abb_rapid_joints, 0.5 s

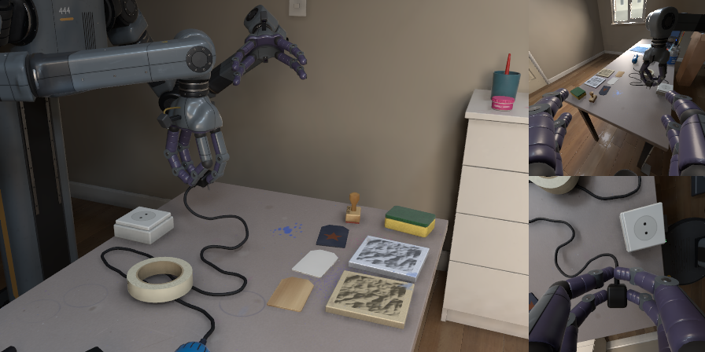R joints 67 54 -67 94 -101 96 49, 597 -215 856, -3 1 -100, -98 22 3, 0, tips 22 -11 171, 22 4 168, -22 23 175, -22 -24 175. L joints 10 29 10 112 -95 79 -140, 608 156 1029, 45 -80 -39, -88 -46 -8, 151, tips 22 88 176, 22 -88 176, -22 -88 176, -22 88 176. Torso joints 555. Camera 1164 -1153 1252, -37 86 -34, 92 40 1
T_ROB_R: MoveAbsJ [67.1,53.7,-66.6,93.9,-101.4,96.4,49.4], vmax, fine, tool0;
T_ROB_R: g_MoveTo 0.0;
T_ROB_R: Set_thumb [22.1,-10.7,170.6];
T_ROB_R: Set_index [22.1,4.0,168.2];
T_ROB_R: Set_middle [-22.1,23.3,174.9];
T_ROB_R: Set_ring [-22.1,-23.5,174.9];
T_ROB_L: MoveAbsJ [10.4,29.5,9.9,112.3,-95.3,79.0,-140.1], vmax, fine, tool0;
T_ROB_L: g_MoveTo 151.3;
T_ROB_L: Set_thumb [22.1,87.6,175.9];
T_ROB_L: Set_index [22.1,-87.7,175.8];
T_ROB_L: Set_middle [-22.1,-87.7,175.8];
T_ROB_L: Set_ring [-22.1,87.7,175.8];
Set_torso [554.9];

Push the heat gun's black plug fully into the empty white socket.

T_ROB_R: MoveAbsJ [66.0,59.8,-66.3,100.8,-102.0,92.3,30.5], vmax, fine, tool0;
T_ROB_R: Set_thumb [22.1,-5.5,168.3];
T_ROB_R: Set_index [22.1,-2.9,165.0];
T_ROB_R: Set_middle [-22.1,-5.7,162.9];
T_ROB_R: Set_ring [-22.1,6.4,162.0];
T_ROB_L: MoveAbsJ [10.4,29.5,9.9,112.4,-95.3,79.0,-140.0], vmax, fine, tool0;
